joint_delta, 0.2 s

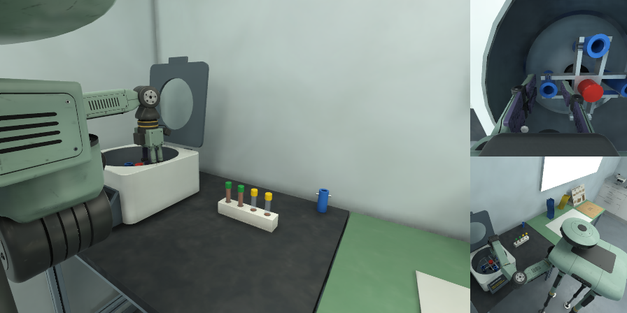R joints -81 103 79 103 75 98 -12, 654 223 114, 0 0 -100, 21 98 0, 45. Torso joints 617. Base. Camera 68 -323 385, 89 36 -27, 38 -92 2

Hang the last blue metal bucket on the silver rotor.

R503510490489490510504500 B500500500
